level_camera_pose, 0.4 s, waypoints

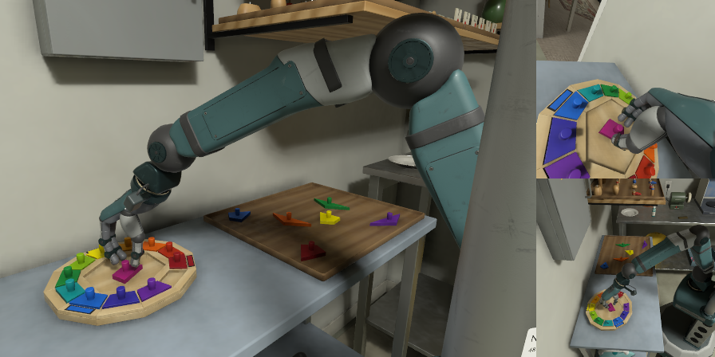R -254 317 568, 2 100 -1, -91 2 41, 24, tips 15 27 124, 23 67 126, 6 66 125. Base. Camera 367, 0 28 96, 100 -1 0
R437579392502600499409502541024t500500500i500500500m500500500 B500500500

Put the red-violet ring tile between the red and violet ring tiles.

R436582391502600499409502541024t500499500
